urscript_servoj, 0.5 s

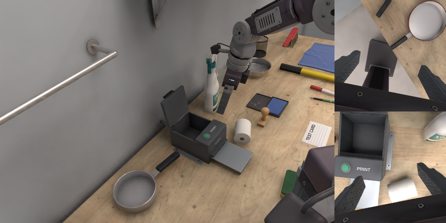R joints 62 50 74 11 45 -42, 338 -629 179, 21 -11 -97, -45 -89 0, 99. L joints -31 25 61 0 94 31, 407 -19 420, 0 0 -100, 0 -100 0, 110. Torso joints 823. Camera 547 62 740, -1 -77 -64, -99 10 -11
servoj([1.0745, 0.8728, 1.2922, 0.1855, 0.7865, -0.7277]) # right
rq_move(26) # right
servoj([-0.5333, 0.4435, 1.0657, -0.0002, 1.6329, 0.5346]) # left
rq_move(0) # left
set_torso([0.823])

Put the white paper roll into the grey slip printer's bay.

servoj([1.1222, 0.9012, 1.3926, 0.1336, 0.7377, -0.8162]) # right
